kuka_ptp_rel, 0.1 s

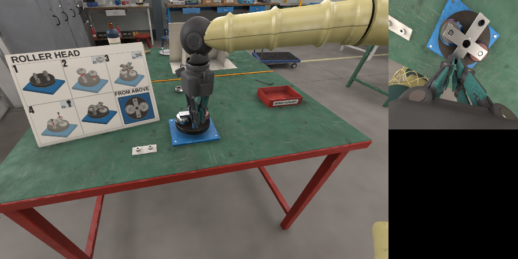R joints 129 39 69 116 -62 -82 -130, 608 -90 926, 0 0 -100, 34 -94 0, 8. Torso joints 405. Camera 135 -13 1264, 76 -11 -64, -14 -99 0

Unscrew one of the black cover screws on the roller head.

PTP_REL {A1 -0.19, A2 0.08, A3 0.15, A4 -0.04, A5 -0.17, A6 -0.12, A7 -2.64}
GRIP(0.0)
